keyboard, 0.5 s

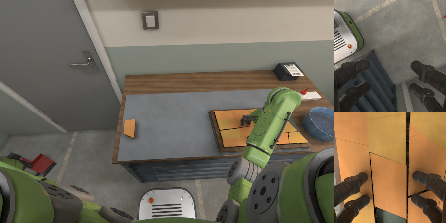R 419 648 319, 1 100 0, -12 0 99, 60, tips 18 -38 147, 18 39 146, -18 39 147, -18 -39 146. L -533 599 102, 0 100 0, -90 0 44, 56, tips 18 36 146, 18 -36 146, -18 -36 147, -18 37 147. Base. Head -3 56. Camera 718, 0 83 56, 100 0 0

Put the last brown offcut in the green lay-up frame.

R> a6 r12 w1 q1 z7 thumb 0 -4 0 index 0 4 0 middle 0 4 0 ring 0 -4 0
